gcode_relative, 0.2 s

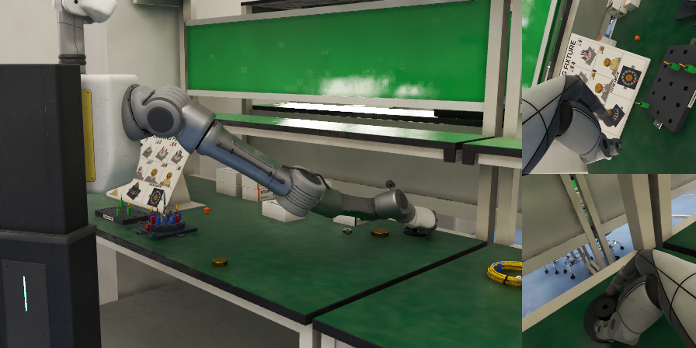R 650 -824 20, 77 16 -61, 20 -98 0, 27, tips 14 21 134, 16 81 135, 7 47 80, -11 43 71. L 558 301 180, 44 26 -86, -64 76 -9, 10, tips 15 -32 134, 17 -70 135, 7 -47 80, -11 -44 71. Base. Camera -1227 -861 515, 94 28 -18, 28 -96 0

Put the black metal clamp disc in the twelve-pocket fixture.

T1 G91 G1 X0.0 Y0.0 Z0.0 A0.0 B0.0 C0.0 S21.2
T1 M100 (thumb) 1.3 5.8 -0.1
T1 M100 (index) 0.1 -4.5 0.5
T2 G91 G1 X0.0 Y0.0 Z0.0 A0.0 B0.0 C0.0 S10.3
